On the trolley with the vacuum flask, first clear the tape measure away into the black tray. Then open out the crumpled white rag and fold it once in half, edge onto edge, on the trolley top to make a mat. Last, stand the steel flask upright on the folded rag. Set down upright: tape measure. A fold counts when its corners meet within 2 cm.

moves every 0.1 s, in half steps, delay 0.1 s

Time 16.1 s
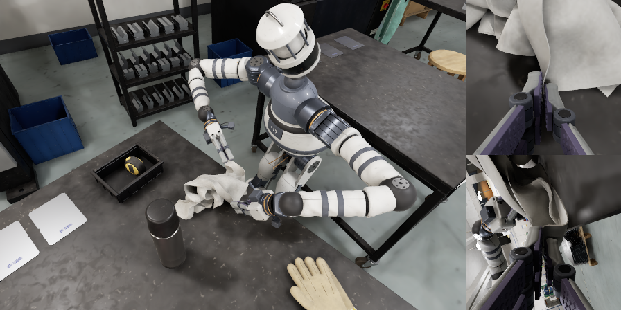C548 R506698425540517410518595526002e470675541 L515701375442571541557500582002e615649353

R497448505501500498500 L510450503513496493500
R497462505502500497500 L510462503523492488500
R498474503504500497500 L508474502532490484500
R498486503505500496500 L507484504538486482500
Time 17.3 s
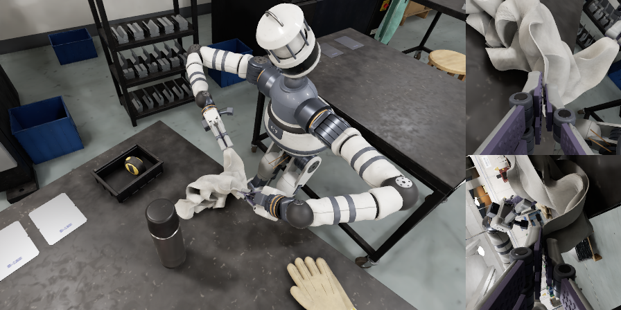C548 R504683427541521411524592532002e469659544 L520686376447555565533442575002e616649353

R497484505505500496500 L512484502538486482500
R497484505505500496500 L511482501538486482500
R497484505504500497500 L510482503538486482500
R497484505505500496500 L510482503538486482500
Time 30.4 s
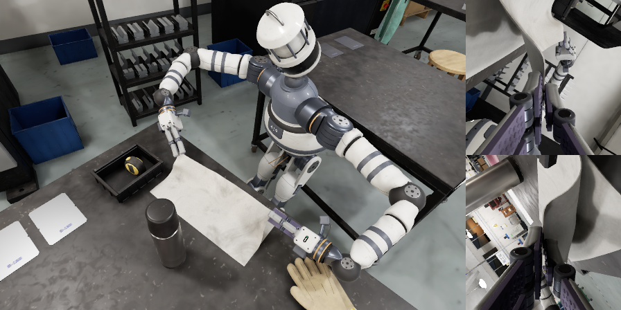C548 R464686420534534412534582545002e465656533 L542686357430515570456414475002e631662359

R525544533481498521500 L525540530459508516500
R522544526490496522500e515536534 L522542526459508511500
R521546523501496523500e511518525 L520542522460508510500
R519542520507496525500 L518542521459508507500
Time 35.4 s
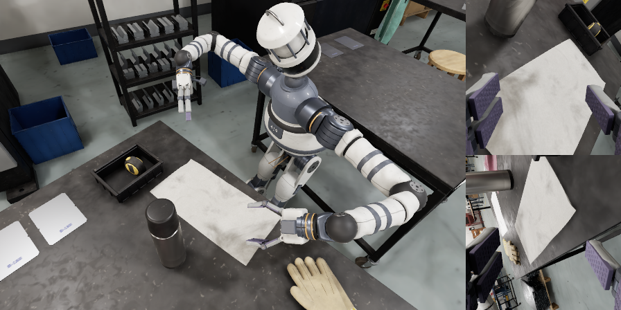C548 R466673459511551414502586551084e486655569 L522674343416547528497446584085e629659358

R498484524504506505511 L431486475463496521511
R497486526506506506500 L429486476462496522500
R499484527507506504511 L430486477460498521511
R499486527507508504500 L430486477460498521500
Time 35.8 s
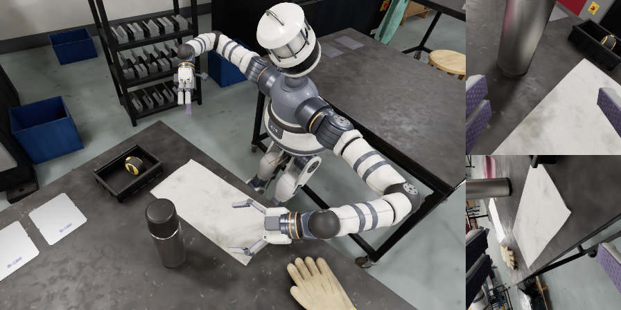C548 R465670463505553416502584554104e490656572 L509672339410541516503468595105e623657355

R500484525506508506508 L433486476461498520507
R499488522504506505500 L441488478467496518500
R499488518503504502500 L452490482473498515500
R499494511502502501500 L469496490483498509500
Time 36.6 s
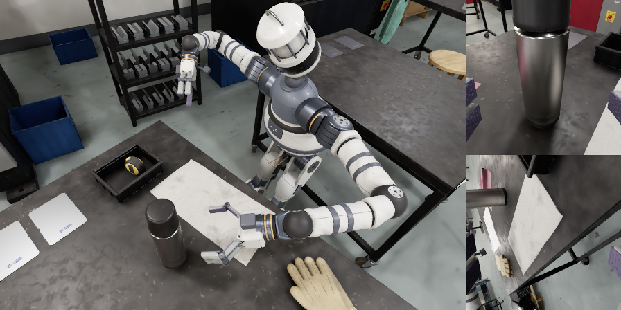C548 R465667470498557418502582557120e493657574 L493668333405530504504500600120e612655351

L462502502e467504493
L437506501
L426506502
L426504502
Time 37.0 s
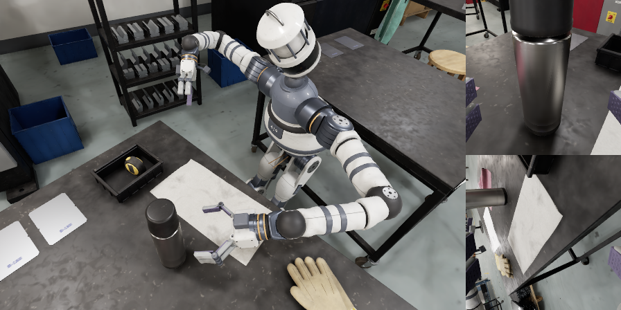C548 R465667470498557418502582557120e493657574 L487669334405530504504500600120e606656350

L435504502499498502500
L441502503
L444502501
L449500501
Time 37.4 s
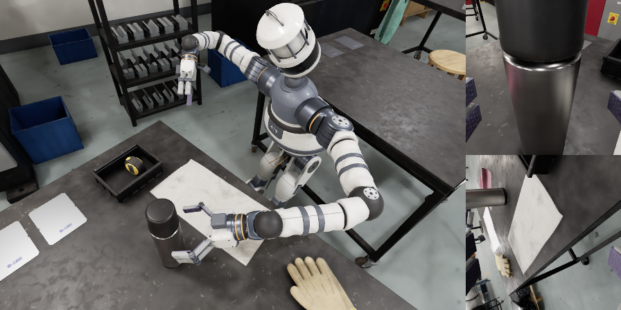C548 R465667469498557418502582557120e493657574 L474670334405529504505500600120e594655349

L456500501
L474498501
hold
hold
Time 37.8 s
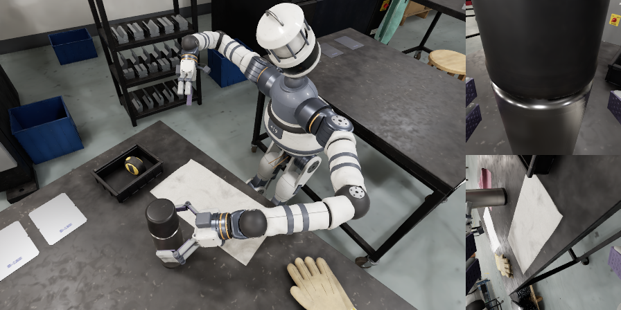C548 R465667469498557418502582557120e493657574 L466670334404529504504500600120e586655350

L501500498500500500460
L501500498500500500460
L500500500500500500460
L500500500
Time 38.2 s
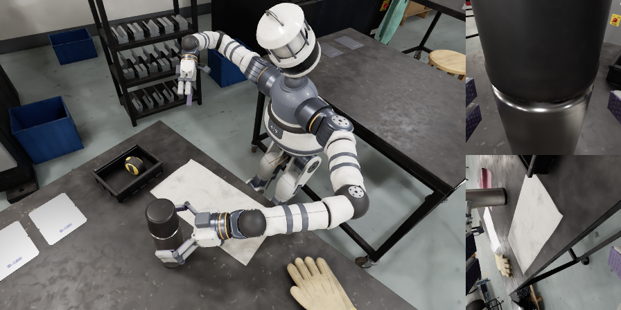C548 R465667469498557418502582557120e493657574 L465670334404529504504500600120e586654350

L500500500500500500460
L500500500500500500460
L500500500500500500460
L500500500500500500460
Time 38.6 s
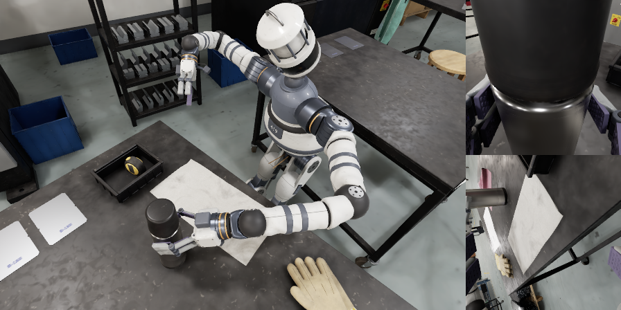C548 R465667469498557418502582557120e493657574 L465670334404529504504500600080e586654350

L500500500500500500490
L500500500500500500490
L500500500500500500490
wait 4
L503486502
L507470504
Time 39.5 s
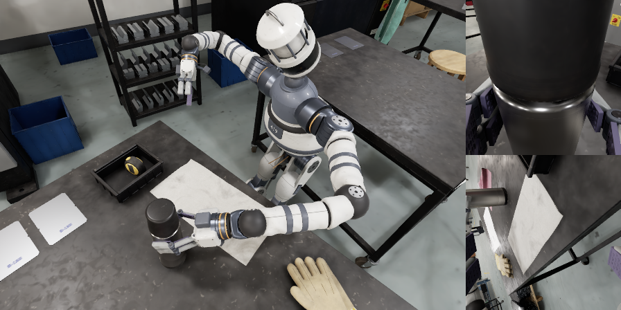C548 R465667469498557418502582557120e493657574 L466670334404529504504500600073e586654350

L510448506
L514442508
L512446507
L510458506
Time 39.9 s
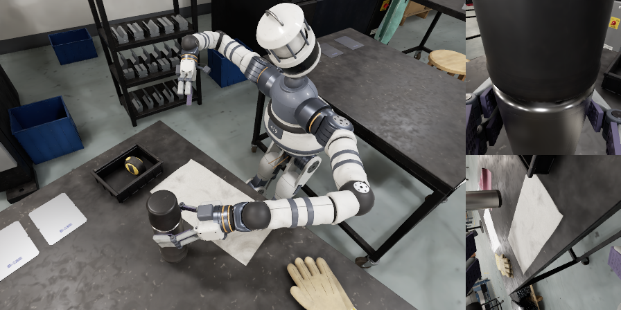C548 R465667469498557418502582557120e493657574 L468661335405529504504500600073e587650350

L505476503
hold
L500498500
hold
hold
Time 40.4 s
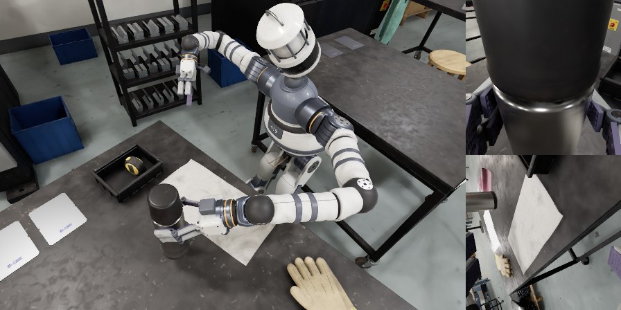C548 R465667469498557418502582557120e493657574 L468657336404529504504500600073e589648350

L510498519500502500500
L522500538500504500500
L537502564500508500500
L548502582500512500500e553500500
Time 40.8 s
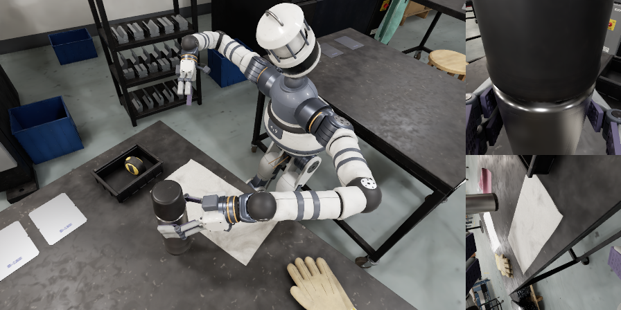C548 R465667469498557418502582557120e493657574 L471657340404529505505500600073e591647350

L555504598500514500500e559502501
L560502605500514500500e560500504
L562506610501516498500e557502505
L562502610500516500500e552506506
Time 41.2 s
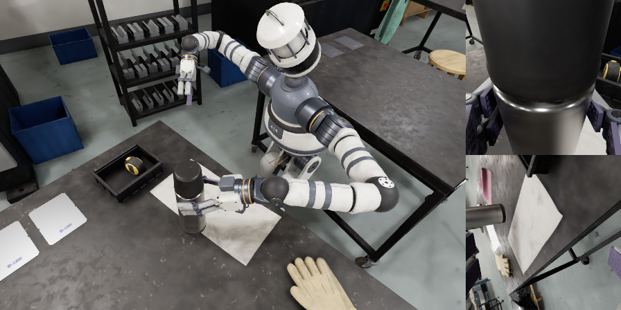C548 R465667469498557418502582557120e493657574 L481658357405529512512500599073e602647350

L557506603501514498500
L551504593500512500500
L539504574500510500500
L529504555500510500500
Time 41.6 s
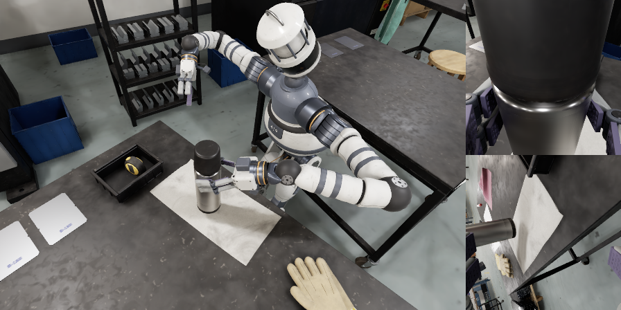C548 R465667469498557418502582557120e493657574 L491659375406529519520500598073e611648352

L515500531
L507500513
hold
hold
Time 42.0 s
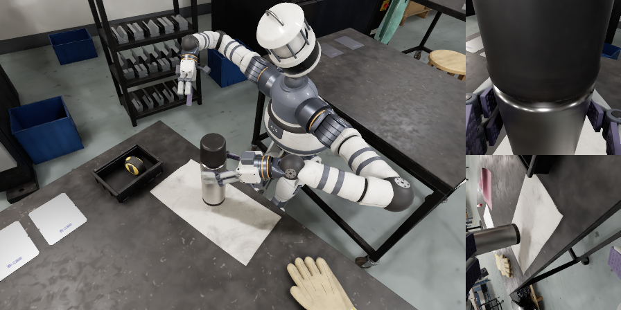C548 R465667469498557418502582557120e493657574 L494659381407529522523500597073e613648352

hold
L500516500
L500532500
L500540500
L500534500
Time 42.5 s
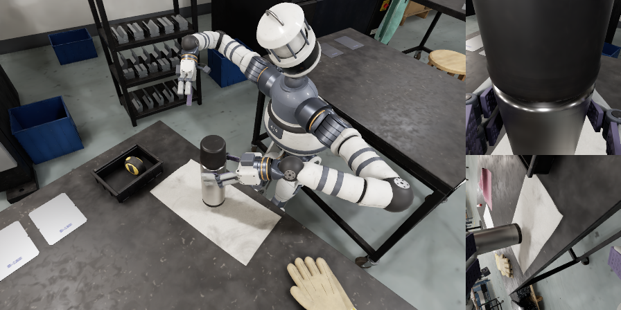C548 R465667469498557418502582557120e493657574 L494662381407529522523500597073e613649352

L502528501
L502524501
L502516501
hold
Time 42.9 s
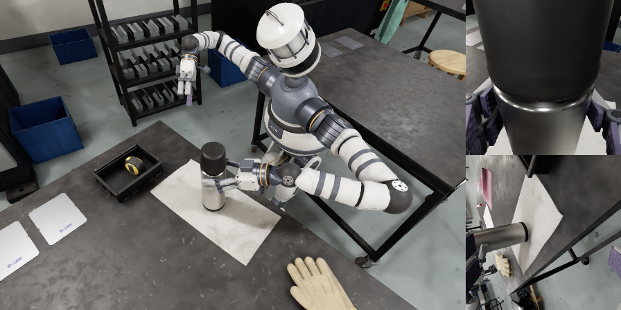C548 R465667469498557418502582557120e493657574 L494668381407529522523500597073e613651352

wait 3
L500500500500500500540
L500500500500500500540
L500500500500500500540
L502498501500500500540
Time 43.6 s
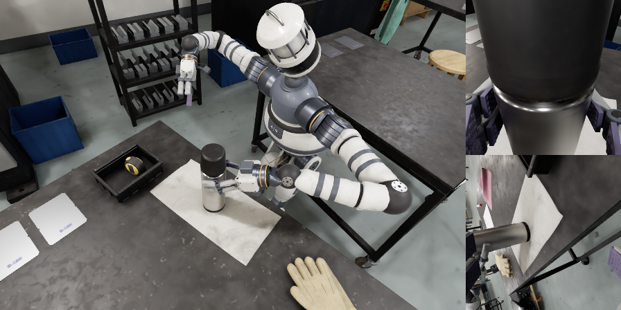C548 R465667469498557418502582557120e493657574 L494669381407529522523500597073e613651352

L502500501500500500540
L500502500500500500529
hold
hold
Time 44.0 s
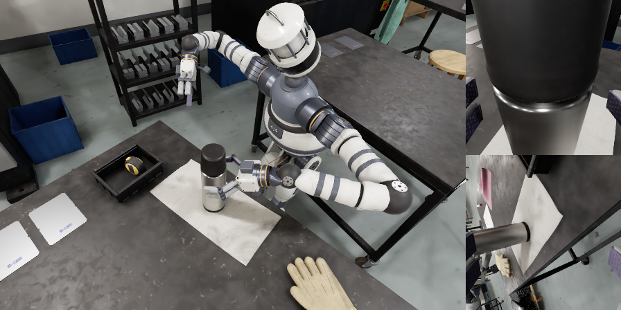C548 R465667469498557418502582557120e493657574 L494669381407529522523500597120e613651352

L511498497
L533494491
L560488483
L583482478
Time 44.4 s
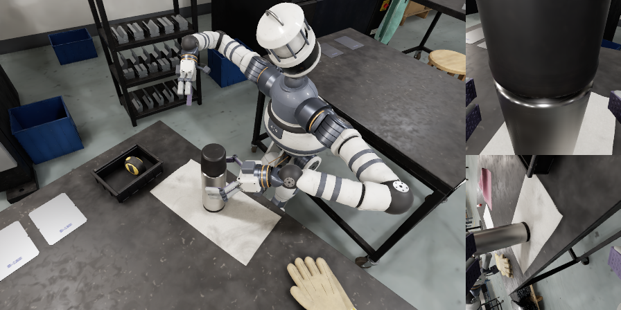C548 R465667469498557418502582557120e493657574 L496669380407529522523500597120e616652352

L591474477498500495500
L583468482495500484500
L571462485492502473500
L562456487493502464500
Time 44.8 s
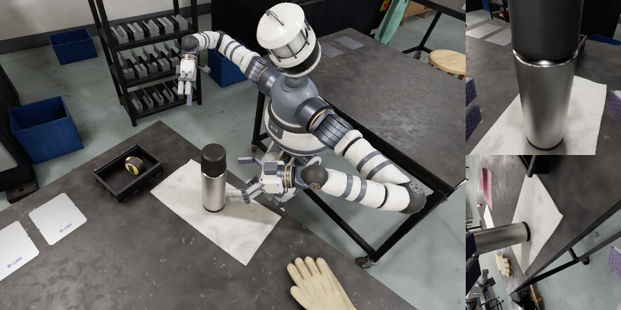C548 R465667469498557418502582557120e493657574 L512665376408532521522500598120e630661358

L555456487491502463500
L547460490492500466500
L532470493493500475500
hold
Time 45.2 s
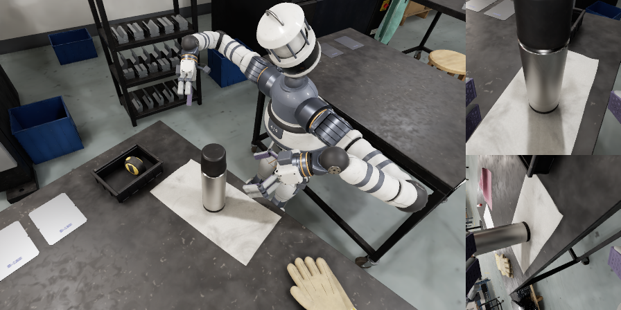C548 R465667469498557418502582557120e493657574 L523657374417552519523500597120e630658358

hold
hold
hold
hold
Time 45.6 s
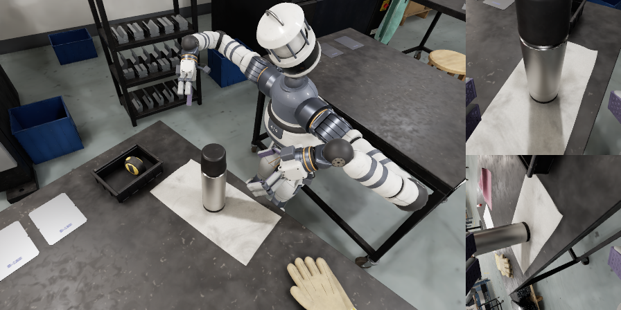C548 R465667469498557418502582557120e493657574 L525655374420557519523500597120e629656357

hold
hold
hold
hold
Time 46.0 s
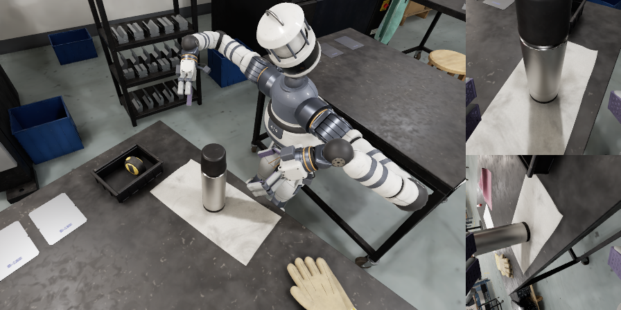C548 R465667469498557418502582557120e493657574 L525655374420557519523500597120e629656357

hold
hold
hold
hold
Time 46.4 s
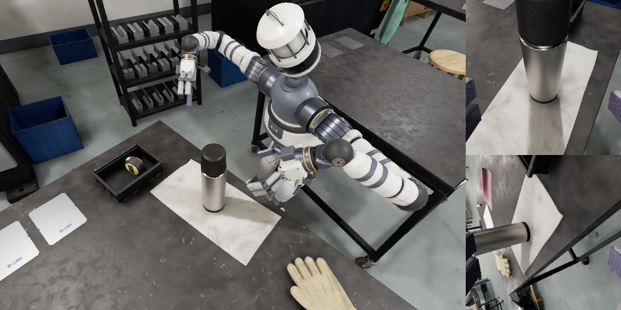C548 R465667469498557418502582557120e493657574 L525655374420557519523500597120e629656357

done
